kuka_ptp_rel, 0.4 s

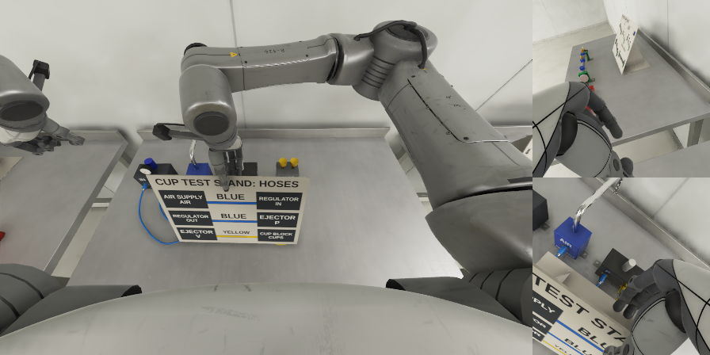R joints 93 23 -71 109 -99 94 -76, 390 99 1119, -39 1 -92, 92 -1 -39, 43, tips 14 21 134, 25 80 135, 7 80 135, -12 81 132. L joints 118 104 -120 122 -115 90 -40, 475 519 1171, 35 3 -94, 10 -100 0, 15, tips 16 -29 122, 18 -72 124, 7 -47 80, -11 -43 71. Torso joints 820. Base. Camera 127 2 1507, 57 -1 -82, -2 -100 0

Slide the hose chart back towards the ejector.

R: PTP_REL {A1 3.31, A2 1.53, A3 2.43, A4 -0.98, A5 2.46, A6 1.82, A7 -1.66}
R: GRIP(42.8)
L: GRIP(14.8)
